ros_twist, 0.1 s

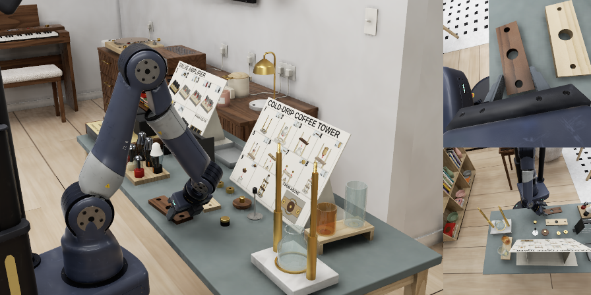R 366 38 16, 8 66 -74, 99 -13 0, 55. Base. Camera -497 -1098 762, 63 69 -36, 73 -68 -2

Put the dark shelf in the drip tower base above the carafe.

twist: {linear: {x: -0.003, y: -0.006, z: 0.029}, angular: {x: 0.00, y: 0.00, z: 0.00}}
gripper: {position: 0.045}
cmd_vel: {linear: {x: 0.000, y: 0.000}, angular: {z: 0.00}}
